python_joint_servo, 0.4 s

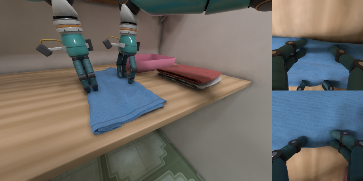R joints 104 24 -66 68 82 -89 32, 547 55 821, -4 9 -100, 84 54 2, 50, tips 0 -34 146, 12 34 146, -12 33 146. L joints 98 69 -75 113 -92 76 99, 476 172 821, 3 -8 -100, 84 54 -2, 50, tips 0 34 145, 12 -33 147, -12 -33 147. Torso joints 397. Base. Head 2 28. Camera 188 3 951, 88 3 -47, 3 -100 0
right.servo_j([1.808, 0.422, -1.149, 1.193, 1.435, -1.555, 0.555])
right.gripper.move(0.050)
right.move_thumb(0.000, -0.034, 0.146)
right.move_index(0.012, 0.034, 0.146)
right.move_middle(-0.012, 0.033, 0.146)
left.servo_j([1.708, 1.204, -1.310, 1.974, -1.600, 1.335, 1.732])
left.gripper.move(0.050)
left.move_thumb(0.000, 0.034, 0.145)
left.move_index(0.012, -0.033, 0.147)
left.move_middle(-0.012, -0.033, 0.147)
torso.move(0.397)
base.move(0.000, 0.000, 0.000)
head.move(0.034, 0.489)

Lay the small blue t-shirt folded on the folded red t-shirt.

right.servo_j([1.802, 0.419, -1.152, 1.183, 1.430, -1.548, 0.547])
right.gripper.move(0.047)
right.move_thumb(0.000, -0.031, 0.145)
right.move_index(0.012, 0.030, 0.146)
right.move_middle(-0.012, 0.030, 0.147)
left.servo_j([1.701, 1.199, -1.313, 1.969, -1.607, 1.328, 1.730])
left.gripper.move(0.046)
left.move_thumb(0.000, 0.030, 0.146)
left.move_index(0.012, -0.030, 0.147)
left.move_middle(-0.012, -0.030, 0.147)
head.move(0.033, 0.489)
